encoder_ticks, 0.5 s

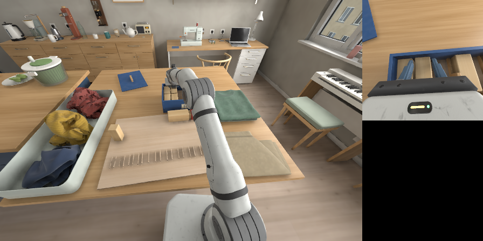R joints -20 53 58 -19 27 25, 872 254 947, 68 8 -73, 14 -99 1, 49. Torso joints 432. Base. Head 3 46. Camera 4 154 1465, 70 3 -72, 5 -100 0
1825,2655,2710,1836,2360,2330,49,432,0,0,2048,2080,2569

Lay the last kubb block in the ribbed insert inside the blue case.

1814,2531,2829,2011,2427,2331,67,432,0,0,2048,2079,2569
